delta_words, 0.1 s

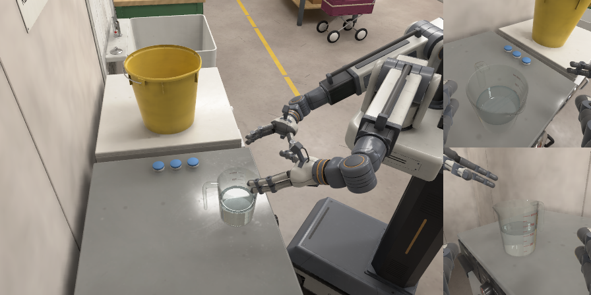R 161 737 887, -52 6 -85, -85 0 52, 126, tips 0 -75 145, 12 74 146, -12 74 147. L 133 654 691, -67 49 56, 61 -7 79, 126, tips 0 75 146, 12 -74 146, -12 -74 146. Camera 867, 1 64 77, 100 -1 0

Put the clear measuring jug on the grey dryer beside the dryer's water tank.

R right 0t500500500i500499500m500500500 L right 5 down 18 near 17 tipaway 1 ccw 6 tipleft 6i500500501m500500500
